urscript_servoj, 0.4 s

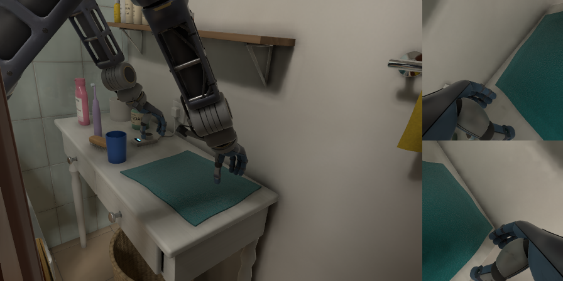R joints 22 32 8 119 112 15 -135, 701 -200 866, 2 4 -100, 98 20 3, 54, tips 13 6 105, 18 73 106, 3 73 105, -10 74 102. L joints 9 27 11 127 32 -12 -32, 674 126 869, -1 1 -100, -100 -4 1, 54, tips 13 -6 105, 18 -73 105, 3 -73 105, -10 -73 102. Torso joints 486. Camera 259 -616 1200, 63 68 -38, 76 -65 8
servoj([0.3803, 0.5589, 0.1450, 2.0839, 1.9479, 0.2609, -2.3543]) # right
rq_move(83) # right
set_thumb([0.013, 0.006, 0.105]) # right
set_index([0.018, 0.073, 0.106]) # right
set_middle([0.003, 0.073, 0.105]) # right
set_ring([-0.010, 0.074, 0.102]) # right
servoj([0.1559, 0.4775, 0.1928, 2.2190, 0.5611, -0.2162, -0.5641]) # left
rq_move(84) # left
set_thumb([0.013, -0.006, 0.105]) # left
set_index([0.018, -0.073, 0.105]) # left
set_middle([0.003, -0.073, 0.105]) # left
set_ring([-0.010, -0.073, 0.102]) # left
set_torso([0.486])

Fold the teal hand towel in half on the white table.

servoj([0.1942, 0.6791, -0.0062, 2.0148, 2.1909, 0.3003, -2.5236]) # right
rq_move(80) # right
set_thumb([0.013, 0.005, 0.105]) # right
set_middle([0.003, 0.074, 0.105]) # right
set_ring([-0.010, 0.073, 0.102]) # right
servoj([0.1314, 0.6337, 0.2457, 2.1716, 0.5424, -0.3748, -0.5066]) # left
rq_move(82) # left
set_index([0.018, -0.074, 0.105]) # left
set_ring([-0.011, -0.073, 0.102]) # left
